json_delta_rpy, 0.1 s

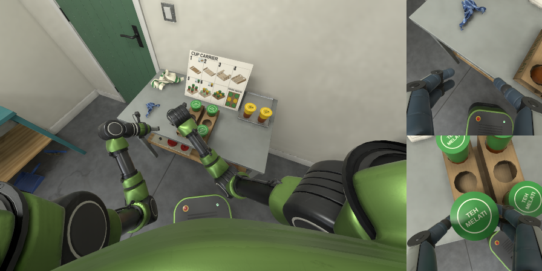R 566 56 889, 31 -25 -92, -61 -79 1, 56, tips 0 -37 145, 12 38 147, -12 35 146. L 527 253 900, 50 3 -87, 5 -100 0, 69, tips 0 44 144, 12 -43 145, -12 -42 145. Base. Head -6 60. Camera 100 -6 1536, 50 -5 -87, -10 -99 0

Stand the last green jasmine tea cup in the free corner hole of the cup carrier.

{"right": {"position": {"x": -0.2, "y": 0.1, "z": -7.7}, "rotation": {"roll": 0.0, "pitch": 0.3, "yaw": 0.0}, "grip": 0.33}}
